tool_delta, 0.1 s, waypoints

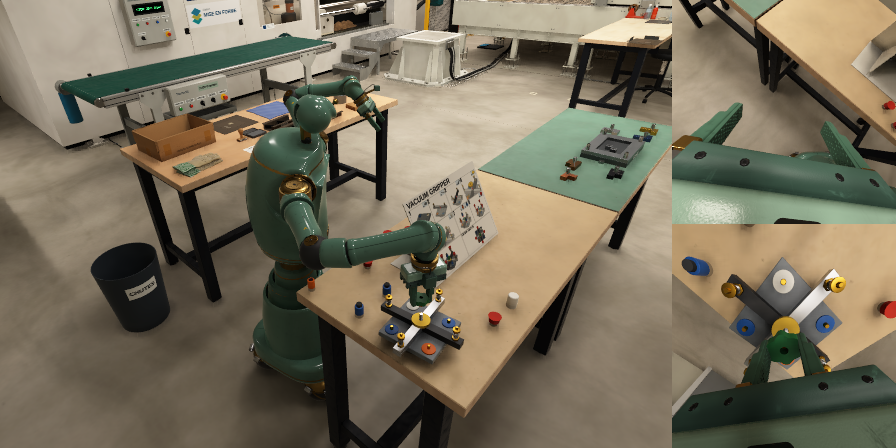R 194 808 851, 0 100 1, 96 -1 29, 36. L 168 676 1854, 60 79 -15, -25 0 -97, 110. Base. Camera 953, -2 55 84, 100 5 0

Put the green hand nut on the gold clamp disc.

R474501510500498500490 L501500500500501501500 B500500500
